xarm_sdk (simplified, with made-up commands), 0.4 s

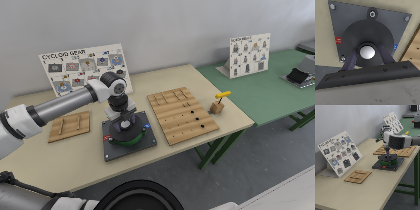R 610 -6 67, 0 0 -100, 35 -94 0, 64. Base. Camera 246 -27 535, 66 -24 -72, -34 -94 0
arm.set_servo_cartesian([609.7, -6.3, 66.6, 180.0, -0.3, 20.3])
arm.set_gripper_position(493)
base.move(0.0, 0.0, 0.0)

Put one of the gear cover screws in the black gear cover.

arm.set_servo_cartesian([606.5, -18.7, 87.9, 180.2, 0.1, 20.8])
arm.set_gripper_position(462)
